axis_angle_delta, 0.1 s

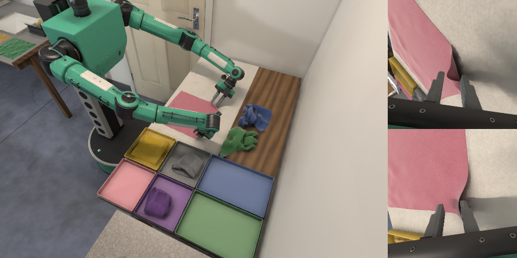R 709 -95 38, -43 24 -87, 90 1 -44, 28. L 706 158 34, -35 -59 -72, 77 25 -58, 28. Base. Camera 1003 -768 1013, -26 56 -79, 90 43 0

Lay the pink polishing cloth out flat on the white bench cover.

right position: 0.5 -0.1 0.3; rotation: -0.05 -1.00 0.01 1.0; gripper: 4.2
left position: 0.5 0.2 0.3; rotation: -0.05 -1.00 -0.01 1.1; gripper: 4.2
base: 0.0 0.0 0.0
